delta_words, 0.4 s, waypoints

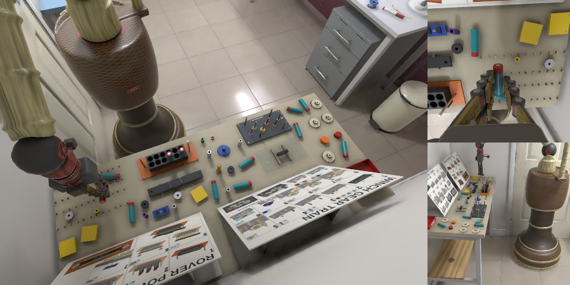R -332 673 195, -2 100 3, -93 -1 -36, 17. Base. Camera 774, 2 88 48, 100 -2 0

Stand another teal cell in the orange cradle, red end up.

R right 16 up 22 away 50 tipnear 27 cw 2 tipright 7 close 17 B500500500
